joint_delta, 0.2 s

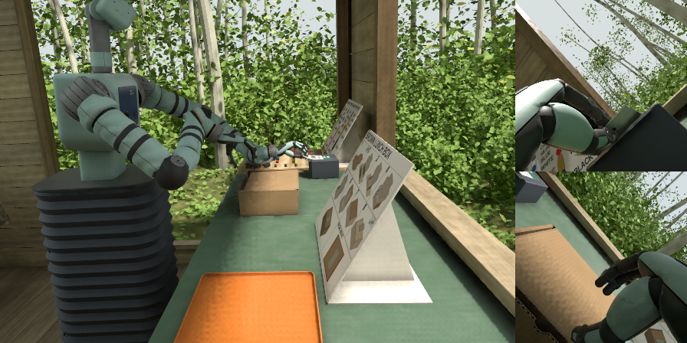R joints 47 24 -55 121 45 -126 112, 446 -22 147, 28 1 -96, 96 3 28, 50, tips 12 8 104, 18 71 105, 3 71 105. L joints 54 49 -81 64 -47 -54 164, 681 308 86, 85 -3 -53, -53 2 -85, 0, tips 13 -37 104, 18 -45 105, 3 -46 104. Torso joints 312. Base. Camera 505 -1352 434, -1 97 -24, 100 0 -6

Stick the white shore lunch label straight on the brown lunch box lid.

R499499500502500497501499t500500500i499499500m500500500 L504534514559530502457501t502487495i499511495m500504498 B500500500
